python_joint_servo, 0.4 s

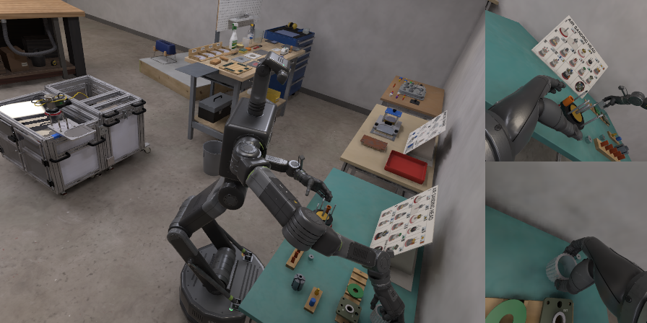R joints 89 50 -116 73 -124 49 -101, 592 -431 885, 0 0 -100, 83 -56 0, 53, tips 15 12 124, 24 80 125, 6 80 125, -10 41 56, -22 41 51. L joints -20 13 1 111 96 -39 3, 362 110 903, 19 -98 -9, -98 -19 0, 96, tips 15 12 123, 21 -106 124, 4 -106 125, -13 -107 122, -28 -104 102. Torso joints 347. Base. Camera 105 -1127 1840, -9 82 -56, 97 21 14
right.servo_j([1.550, 0.880, -2.020, 1.278, -2.166, 0.854, -1.760])
right.gripper.move(0.053)
right.move_thumb(0.015, 0.012, 0.124)
right.move_index(0.024, 0.080, 0.125)
right.move_middle(0.006, 0.080, 0.125)
right.move_ring(-0.010, 0.041, 0.056)
right.move_little(-0.022, 0.041, 0.051)
left.servo_j([-0.349, 0.228, 0.022, 1.943, 1.670, -0.672, 0.046])
left.gripper.move(0.096)
left.move_thumb(0.015, 0.012, 0.123)
left.move_index(0.021, -0.106, 0.124)
left.move_middle(0.004, -0.106, 0.125)
left.move_ring(-0.013, -0.107, 0.122)
left.move_little(-0.028, -0.104, 0.102)
torso.move(0.347)
base.move(0.000, 0.000, 0.000)

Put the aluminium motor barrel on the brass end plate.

right.servo_j([1.663, 0.864, -2.030, 1.633, -2.252, 1.131, -1.477])
right.gripper.move(0.038)
right.move_thumb(0.016, 0.030, 0.121)
right.move_index(0.023, 0.071, 0.124)
right.move_middle(0.006, 0.070, 0.123)
right.move_ring(-0.011, 0.043, 0.056)
right.move_little(-0.021, 0.041, 0.051)
left.servo_j([-0.349, 0.229, 0.022, 1.945, 1.669, -0.671, 0.048])
